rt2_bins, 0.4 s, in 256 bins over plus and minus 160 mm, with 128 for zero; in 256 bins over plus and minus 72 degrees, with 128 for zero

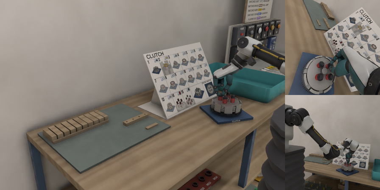R 524 -379 96, 0 0 -100, 78 63 1, 0, tips 11 36 123, 16 56 124, 7 44 63, -10 43 56, -22 42 51. Base. Camera -14 593 512, 68 -63 -37, -68 -73 -1

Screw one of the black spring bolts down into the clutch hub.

0 128 127 127 128 128 98 255 129 128 128 128 128 128 128 128 128 128 128 128 128 128 128 128 128 128
